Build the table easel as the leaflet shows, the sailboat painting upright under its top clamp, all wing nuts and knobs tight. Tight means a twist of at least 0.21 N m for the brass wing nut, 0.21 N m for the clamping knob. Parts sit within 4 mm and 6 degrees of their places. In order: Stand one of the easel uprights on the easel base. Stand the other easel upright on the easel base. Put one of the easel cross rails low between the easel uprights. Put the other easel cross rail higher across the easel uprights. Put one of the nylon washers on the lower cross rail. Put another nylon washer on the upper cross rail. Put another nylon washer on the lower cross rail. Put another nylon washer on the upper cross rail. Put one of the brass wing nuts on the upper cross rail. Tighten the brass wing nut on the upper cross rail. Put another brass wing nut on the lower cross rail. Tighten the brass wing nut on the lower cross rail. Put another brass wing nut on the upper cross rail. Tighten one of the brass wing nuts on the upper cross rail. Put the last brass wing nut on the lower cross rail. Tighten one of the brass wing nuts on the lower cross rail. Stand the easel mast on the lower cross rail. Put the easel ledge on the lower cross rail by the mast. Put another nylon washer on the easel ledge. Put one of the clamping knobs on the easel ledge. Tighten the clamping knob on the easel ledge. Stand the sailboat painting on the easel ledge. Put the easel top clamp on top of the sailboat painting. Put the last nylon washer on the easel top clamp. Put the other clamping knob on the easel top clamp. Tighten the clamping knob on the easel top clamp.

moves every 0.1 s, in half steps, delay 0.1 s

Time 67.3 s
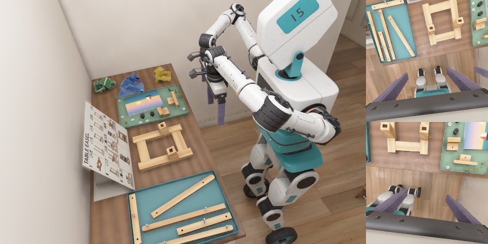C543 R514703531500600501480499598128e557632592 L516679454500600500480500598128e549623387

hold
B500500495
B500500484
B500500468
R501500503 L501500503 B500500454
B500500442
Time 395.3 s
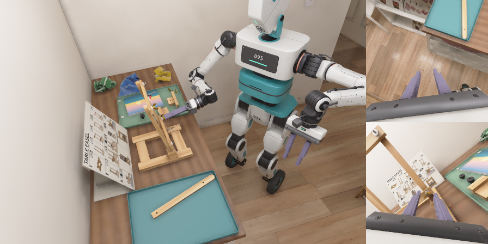C543 R454727505406522473493564576042e500727596 L586708408481596482431500572042e670656442

R501502498596478526500
R500500500596478526500
R500500500598476527500e468460493
R500500500599476526500
R500500500597478525500
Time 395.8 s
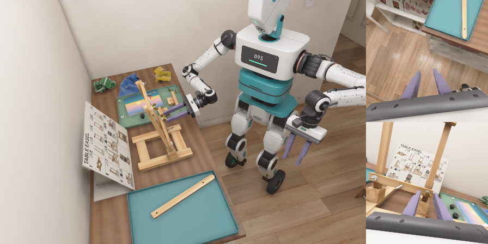C543 R454728505406521473468475591042e490717594 L586708408481596482431500572042e670656442

R501500498596478526500e473460486
R500500500596478526500
R498500499596478526500
R499502497597476525500e480458486
R500500500599476526500
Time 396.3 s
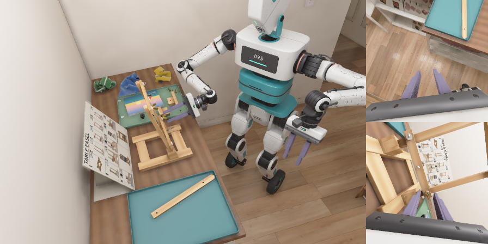C543 R454727506406521473472408526042e484706590 L586708408481596482431500572042e670656442

R500500500598478527500
R500500500596478526500e485458481
R500500500596476526500
R500500500596476526500
R500500500596478526500
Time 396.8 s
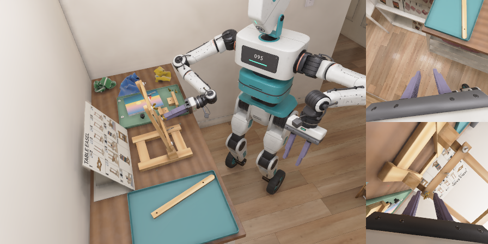C543 R454727506407521472501422437042e479694586 L586708408481596482431500572042e670656442

R501498498598478527500e491452473
R500500500599478526500
R500500500597478525500
R502500501596478526500
R502500501596476526500e499450470
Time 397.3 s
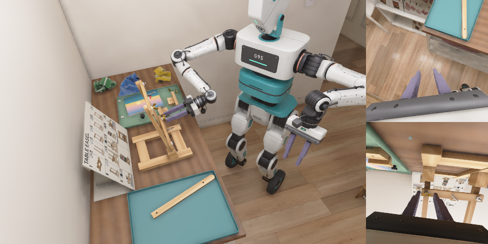C543 R454727505407522472530506405042e477683580 L586708408481596482431500572042e670656442

R501500498597476525500
R498498499597478525500
R500498500596478526500
R500500500598478527500
R501502498599478526500
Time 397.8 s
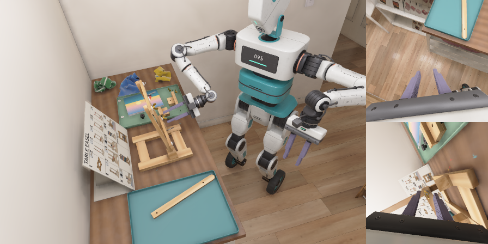C543 R454727505407523472533584457042e478669571 L586708408481596482431500572042e670656442

R500500500580482520500
R499500502539490511500
hold
hold
R501500498499502497496
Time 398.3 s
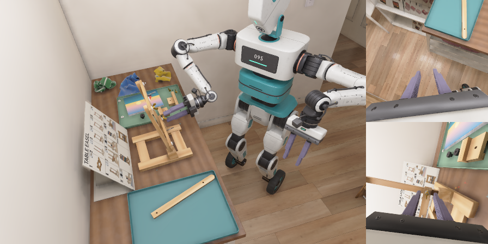C543 R454727505407523472520597512042e481661565 L586708408481596482431500572042e670656442

hold
R500498500500500500500
R500500500
R500500500500500500496
hold
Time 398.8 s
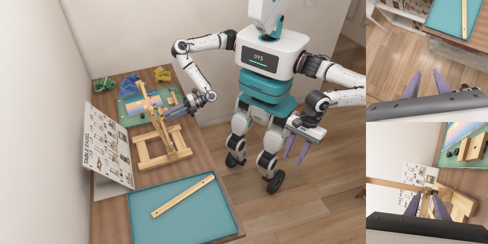C543 R454727505407523473521597512038e481661565 L586708408481596482431500572042e670656442

R500500500500500500496
hold
R500500500500500500496
hold
R500500500500500500496
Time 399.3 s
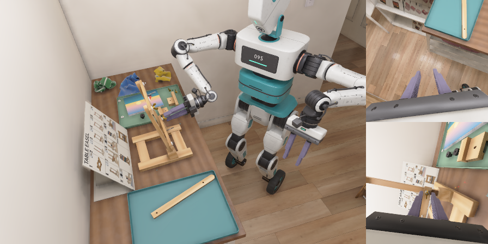C543 R454727505407523473521597512026e481661565 L586708408481596482431500572042e670656442

hold
R500500500500500500496
hold
R500500500500500500496
hold
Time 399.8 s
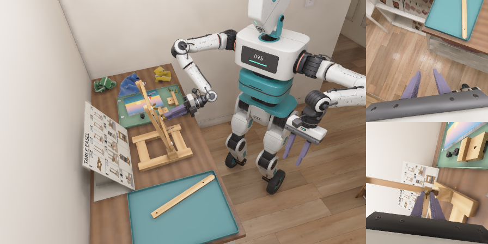C543 R454727505407523473521597512018e481661565 L586708408481596482431500572042e670656442

R500500500500500500496
hold
R500500500500500500497
hold
R500500500500500500497
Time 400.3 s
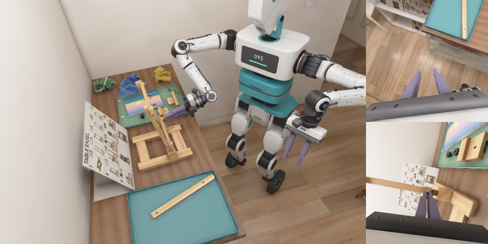C543 R454727505407523473521597512005e481661565 L586708408481596482431500572042e670656442

hold
hold
hold
R500500500458510490500
R502500501417520478506
R500500500404522474500
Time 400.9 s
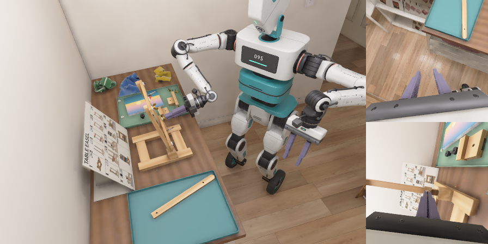C543 R454727505406523473524597500002e480663567 L586708408481596482431500572042e670656442

R501500498404522474500e490544533 Le500500500
R501502498402522473500
R501502498402522473500
R501502498402522473500
R501502498402522473500
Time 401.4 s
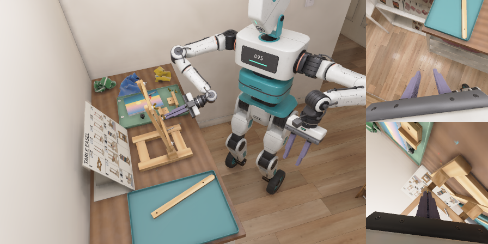C543 R454726505407523472535548420002e477676576 L586708408481596482431500572042e670656442

R499502497404522474500
R499504497404522474500e504542522
R499504497402522473500
R500504496402522473500
R500504496402522473500
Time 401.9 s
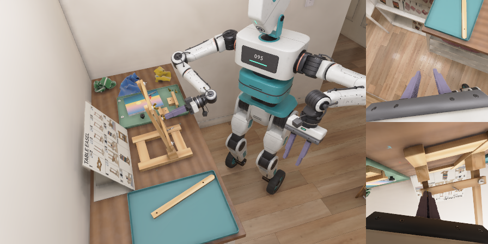C543 R454726506406522472516457411002e478689583 L586708408481596482431500572042e670656442

R501504494402520473500e511540519
R501504494404520474500
R501502494404520474500
R501502494402520473500
R501502494402522473500e518538513
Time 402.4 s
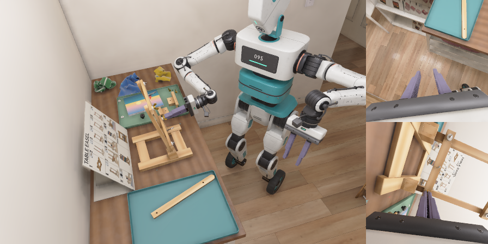C543 R454727506406521473484403481002e481701588 L586708408481596482431500572042e670656442

R501502494402522473500
R501502494402522473500
R500500496402522473500e522538514
R500500496402522473500
R500500496402522473500
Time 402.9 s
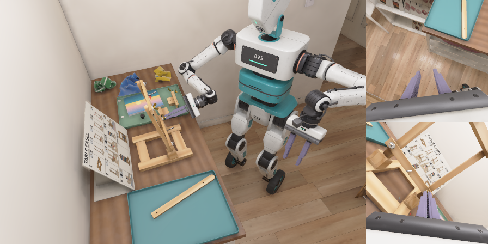C543 R454728506406521474466435568002e487712592 L586708408481596482431500572042e670656442

R500500496402522473500e528536507
R500500496402522473500
R499500497402522473500
R499500497402522473500e534536504
R499500497402522473500
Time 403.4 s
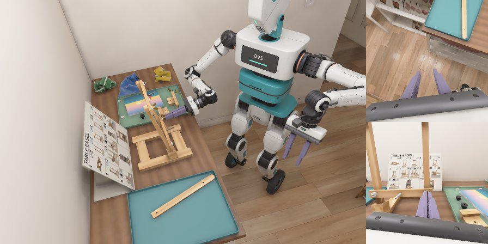C543 R454728505406522474480525595002e496723595 L586708408481596482431500572042e670656442

R499500497404522474500
R499500497404522474500e540534500
R500502500404524474500
R500502500410522475500e542530497
R500502500443514485500
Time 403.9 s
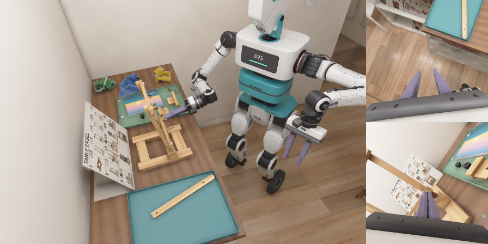C543 R454727505407523473512592537002e507733595 L586708408481596482431500572042e670656442

hold
hold
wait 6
R500504500501500498540
hold
hold
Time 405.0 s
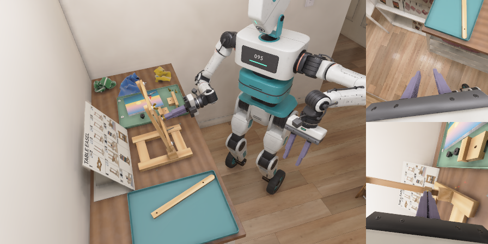C543 R454727505407523473520597512002e510735595 L586708408481596482431500572042e670656442

hold
R500500500500500500500
hold
R500498500518496505500
R500498500557486515500
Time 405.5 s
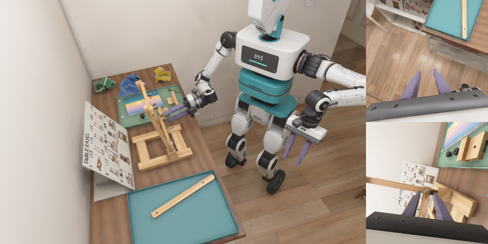C543 R454728505407523473520597514042e510735595 L586708408481596482431500572042e670656442

R500500500587480524500e455468504
R497500501596478526500
R497500501596476526500
R500500500596476526500e455462500
R500500500598478527500
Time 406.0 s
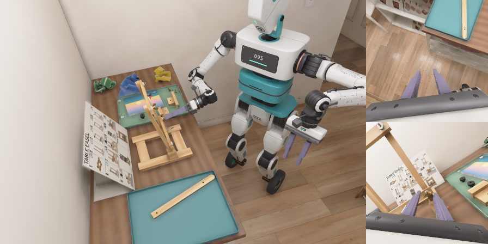C543 R454728505406522473490557581042e500727596 L586708408481596482431500572042e670656442

R500500500599478526500
R500498500597478525500e465458494
R500498500596476526500
R500500500596476526500
R500500500598478527500e472460488
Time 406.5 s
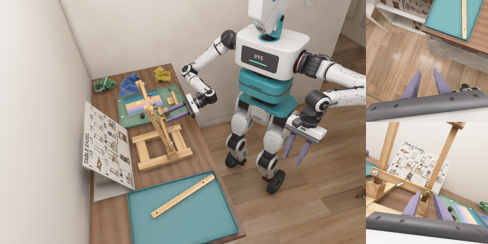C543 R454728505406521473467466588042e490717594 L586708408481596482431500572042e670656442

R501498498598478527500
R500500500597478525500
R500502500597478525500
R500500500596478526500e479458485
R500500500596476526500
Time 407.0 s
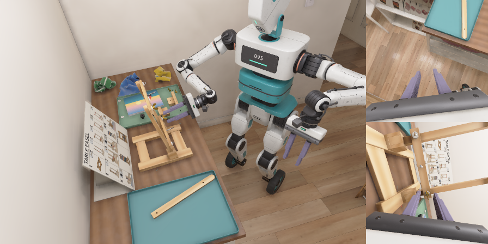C543 R454727506406521473474405516042e484706591 L586708408481596482431500572042e670656442

R500500500598476527500
R500500500598478527500e483458480
R500500500596478526500
R500500500597478525500
R500500500597478525500
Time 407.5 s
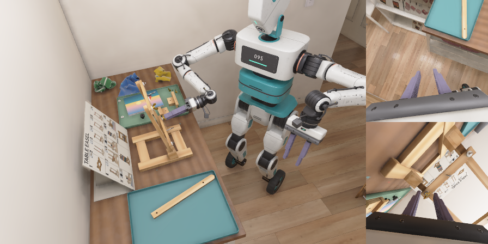C543 R454727506407521472505428430042e479695586 L586708408481596482431500572042e670656442

R500498500596476526500e491452478
R500500500598476527500
R500500500598478527500
R500500500596478526500
R500498500597478525500
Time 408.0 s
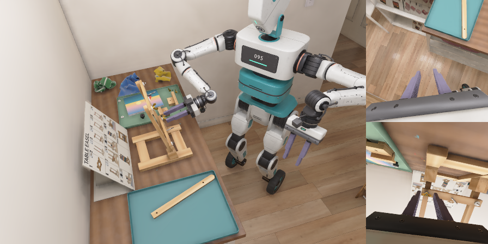C543 R454727505407522472532516407042e477683580 L586708408481596482431500572042e670656442

R501500498597478525500e501446467
R501500498596476526500 Le500500500
R500500500596476526500
R499500502597478525500
R499504502599478526500
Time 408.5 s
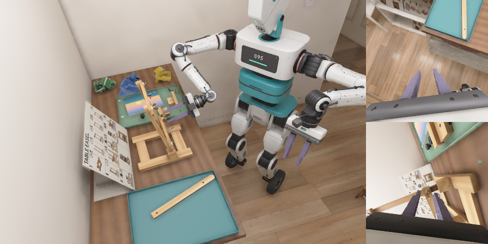C543 R454727505407523472532589466042e478668571 L586708408481596482431500572042e669656442

R499498497579482522500
R501500498539492511500
hold
R499500502
R499500502500500500496
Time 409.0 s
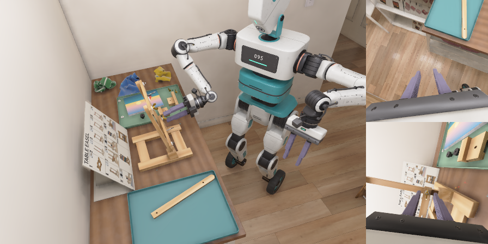C543 R454727505406523473520597512042e481661565 L586708408481596482431500572042e670656442

R500500500
hold
R501500498498500499496
R500500500
R500500500500500500496
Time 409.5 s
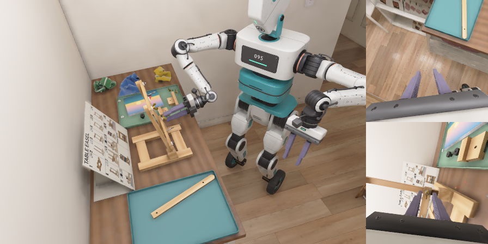C543 R454727505407523473520597512034e481661565 L586708408481596482431500572042e670656442

hold
R500500500500500500496
hold
R500500500500500500496
hold
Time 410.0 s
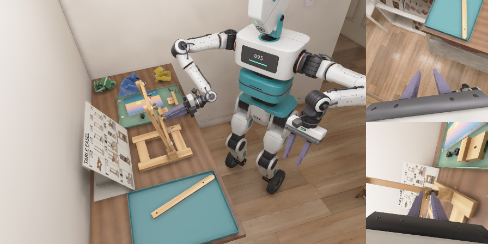C543 R454727505407523473520597512022e481661565 L586708408481596482431500572042e670656442

R500500500500500500496
hold
R500500500500500500496
hold
R500500500500500500496
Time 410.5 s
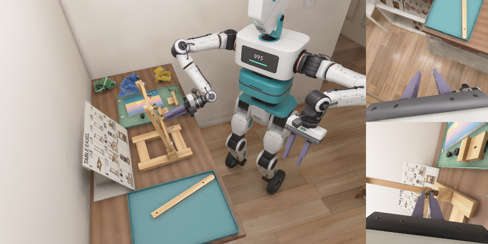C543 R454727505407523473520597512014e481661565 L586708408481596482431500572042e670656442

hold
R500500500500500500497
hold
R500500500500500500497
hold
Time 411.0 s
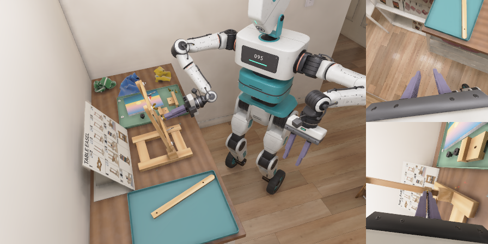C543 R454727505407523473520597512002e481661565 L586708408481596482431500572042e670656442

hold
hold
R500500500
R500500500501500498506
hold
R500500500500500500500
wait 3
R500500500459510488500
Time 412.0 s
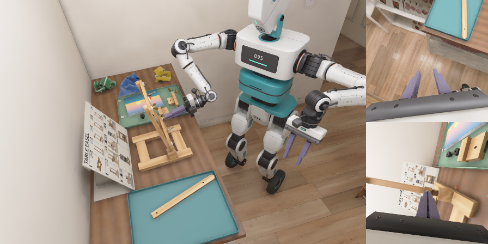C543 R454727505407523473521597512002e481661565 L586708408481596482431500572042e670656442

R500502500418520476500
R500502500404522474500
R500502500404522474500
R500504500402524473500
R501504498402524473500
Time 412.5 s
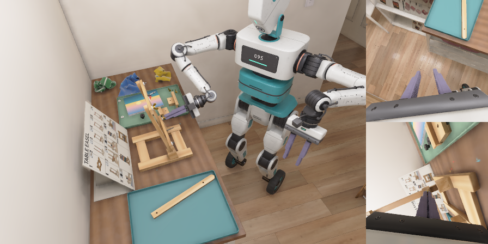C543 R454727505407523472535577447002e478671573 L586708408481596482431500572042e670656442

R501504498402522473500
R501504498402522473500
R499504497402522473500
R499504497402522473500e503544524
R499504497402522473500
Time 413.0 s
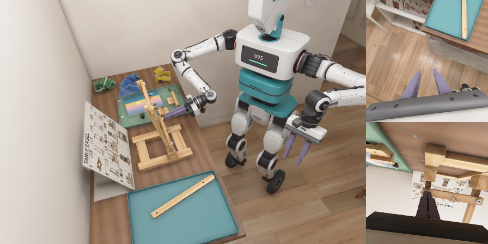C543 R454726505406522472527493404002e477685581 L586708408481596482431500572042e670656442

R499504497403522471500
R499504497403522471500
R501504498402522473500e512538520
R501502498402522473500
R500502496402522473500
